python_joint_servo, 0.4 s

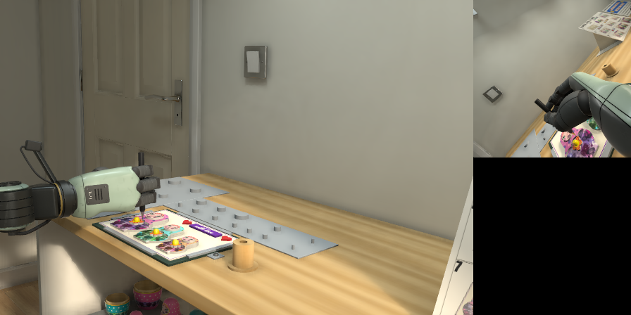R joints 82 -2 98 87 -59 -2, 382 -425 913, 97 22 -8, 23 -96 13, 5, tips 20 43 148, 28 68 149, 6 67 150, -16 63 145. Torso joints 593. Camera -414 -1090 1140, 86 48 -18, 49 -87 3
arm.servo_j([1.436, -0.040, 1.714, 1.522, -1.025, -0.042])
arm.gripper.move(0.005)
arm.move_thumb(0.020, 0.043, 0.148)
arm.move_index(0.028, 0.068, 0.149)
arm.move_middle(0.006, 0.067, 0.150)
arm.move_ring(-0.016, 0.063, 0.145)
torso.move(0.593)

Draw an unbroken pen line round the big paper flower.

arm.servo_j([1.436, -0.040, 1.703, 1.527, -1.025, -0.053])
arm.gripper.move(0.000)
arm.move_thumb(0.022, 0.071, 0.137)
arm.move_index(0.027, 0.051, 0.142)
arm.move_middle(0.006, 0.057, 0.145)
arm.move_ring(-0.016, 0.061, 0.144)
